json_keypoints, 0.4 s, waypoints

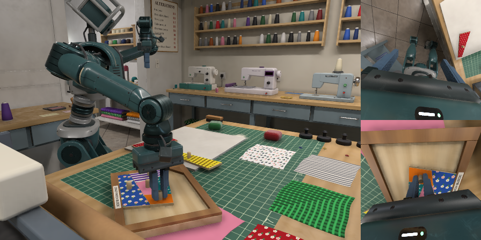R 253 -716 884, 1 0 -100, -95 -31 -1, 13. L 279 74 1171, 0 0 -100, 0 -100 0, 110. Base. Camera 202 -1263 1201, 18 95 -24, 98 -19 -1
{"right": {"points": [252.1, -715.9, 1004.2, 268.6, -710.4, 884.4, 237.5, -720.7, 884.1]}, "left": {"points": [278.8, 73.7, 1290.5, 278.9, 8.6, 1170.6, 278.8, 138.6, 1170.5]}, "base": [0.0, 0.0, 0.000]}

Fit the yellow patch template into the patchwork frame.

{"right": {"points": [252.0, -715.8, 1006.1, 276.6, -707.6, 886.4, 229.6, -723.2, 885.9]}, "base": [0.1, 0.1, 0.000]}
